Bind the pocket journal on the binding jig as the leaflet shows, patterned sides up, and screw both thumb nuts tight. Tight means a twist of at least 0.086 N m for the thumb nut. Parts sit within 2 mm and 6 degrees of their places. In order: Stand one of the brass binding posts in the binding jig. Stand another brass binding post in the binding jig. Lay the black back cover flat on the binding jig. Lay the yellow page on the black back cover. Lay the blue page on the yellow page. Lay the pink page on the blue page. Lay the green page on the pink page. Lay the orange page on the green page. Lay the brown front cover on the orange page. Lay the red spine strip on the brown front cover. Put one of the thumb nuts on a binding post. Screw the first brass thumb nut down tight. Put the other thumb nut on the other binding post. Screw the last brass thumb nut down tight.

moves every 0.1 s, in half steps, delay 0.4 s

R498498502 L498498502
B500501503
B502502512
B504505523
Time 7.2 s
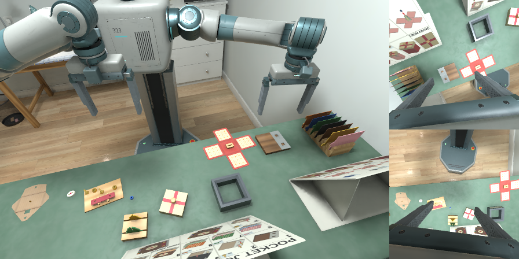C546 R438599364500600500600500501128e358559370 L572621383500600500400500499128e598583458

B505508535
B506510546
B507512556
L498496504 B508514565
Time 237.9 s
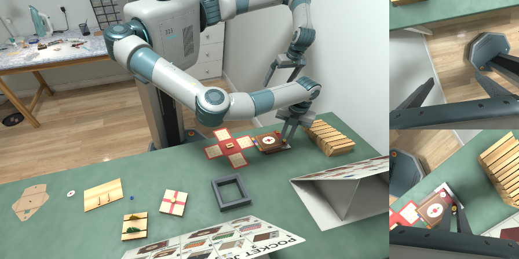C546 R593670391500600499574499432014e510600368 L604653476488597520402492479128e617562543

R494498500500602500500
hold
hold
hold
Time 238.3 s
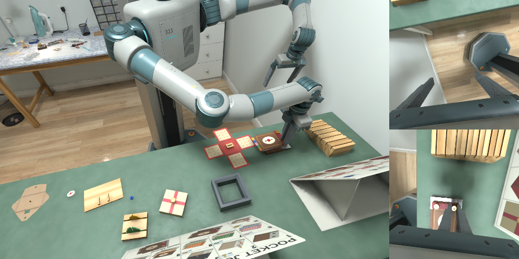C546 R593670391500600500500500400014e510603370 L604653476488597520402492479128e617562543

hold
hold
R496498500500514500500
R496498500500530500500
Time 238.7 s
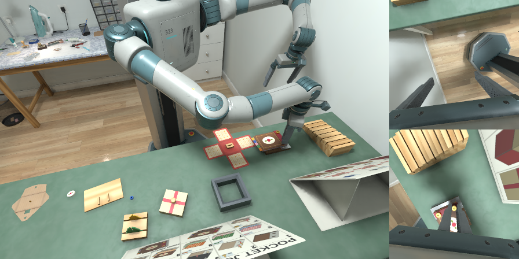C546 R593670391500600500466500406014e510604370 L604653476488597520402492479128e617562543

R496498500500542500500
R496498500500546500500
R494498500500546500500
R494498500500546500500
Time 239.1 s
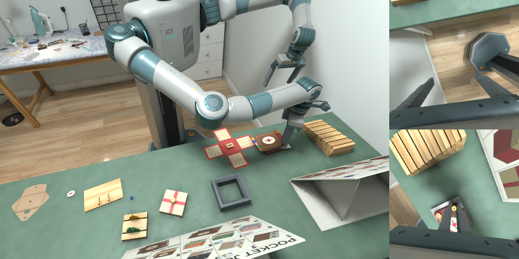C546 R593670391500600500460500408014e510604370 L604653476488597520402492479128e617562543

R494498500500546500500
R494498500500548502500
R494498500500548502500
R494498502500546502500
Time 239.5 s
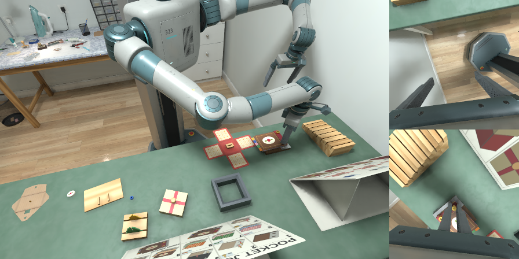C546 R593670391500600500438500422014e509605370 L604653476488597520402492479128e617562543

R494498502500538500500
R494498502500528500500
R494498500500520500500
R494498500500516502500
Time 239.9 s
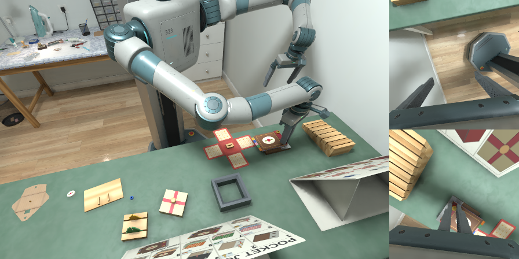C546 R593670391500600500420500440014e509607371 L604653476488597520402492479128e617562543

R494498500500516502500
R496498500500516502500
R496498502500516500500
R496498502500516500500
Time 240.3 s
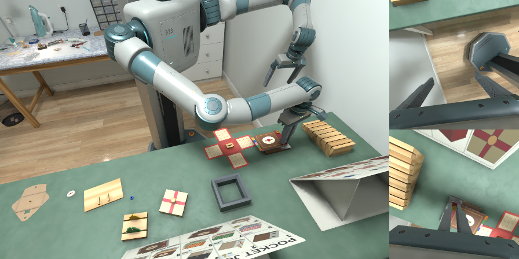C546 R593670391500600500412500452014e509607371 L604653476488597520402492479128e617562543

R496498502500516500500
R494498500500516500500e504510510
R496498500500498500500e504498504
Re504496504
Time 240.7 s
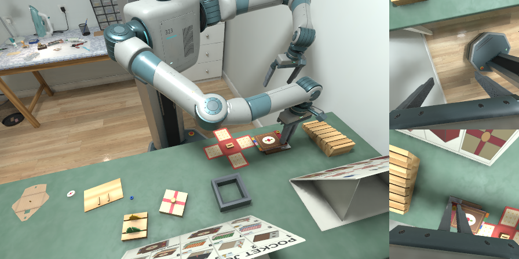C546 R593670391500600500408500460014e509607371 L604653476488597520402492479128e617562543

hold
hold
hold
R496498500500498500516
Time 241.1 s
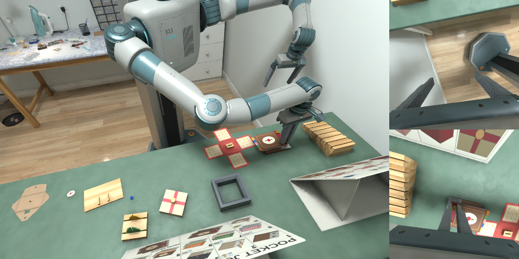C546 R593670391500600500407500463014e509608371 L604653476488597520402492479128e617562543

hold
hold
hold
R498496500
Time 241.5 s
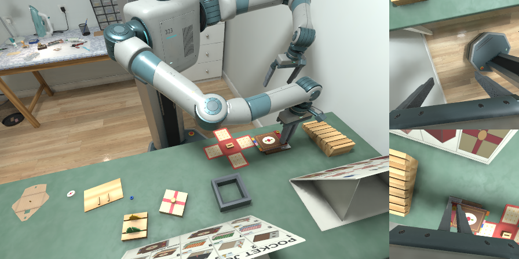C546 R592670391500600500407500462029e509608371 L604653476488597520402492479128e617562543

R498488502
R498476502
R496452502
R496430500500500500540
R496404500500500500540
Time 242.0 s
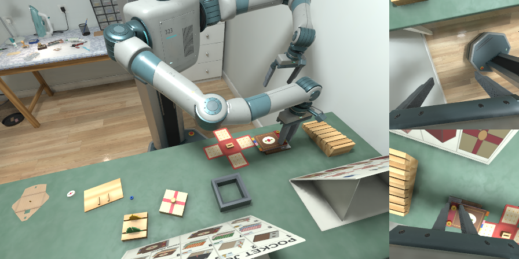C546 R592670391500600500408500462030e509607371 L604653476488597520402492479128e617562543

R496388500500500500540
R496378500500500500540e512416486
R496384500500500500540e510402484
R496404500500500500524e510408488
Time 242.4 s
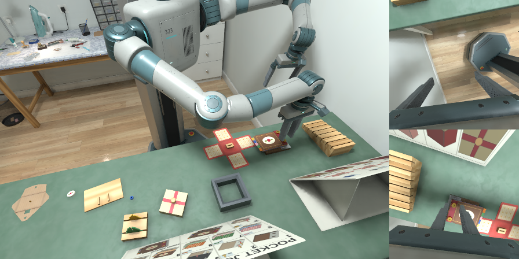C546 R592661391500600500408500462066e510603370 L604653476488597520402492479128e617562543

R496430502e506432494
R496460502
R498480500
hold
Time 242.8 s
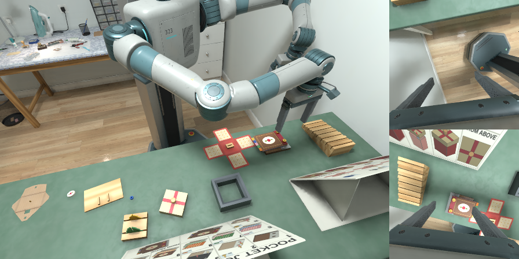C546 R592642391500600500408500462128e511589367 L604653476488597520402492479128e617562543

hold
hold
hold
hold
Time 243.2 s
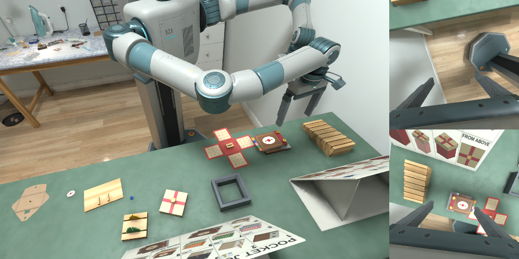C546 R592638391500600500408500462128e512584366 L604653476488597520402492479128e617563543

hold
hold
hold
hold
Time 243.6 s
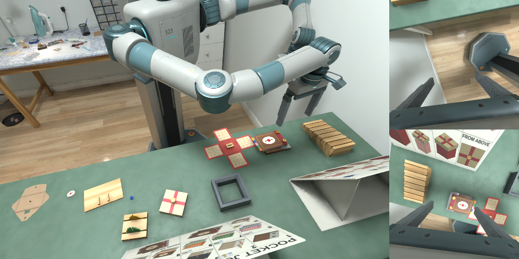C546 R592637391500600500408500462128e512584366 L604653476488597520402492479128e617563543

hold
hold
hold
hold
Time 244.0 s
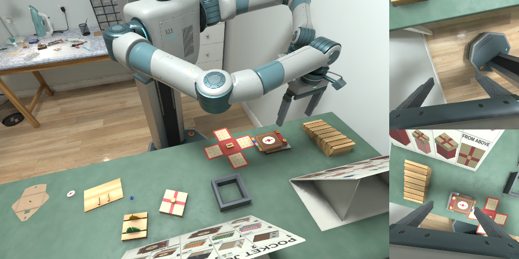C546 R592637391500600500408500462128e512584366 L604653476488597520402492479128e617563543

done
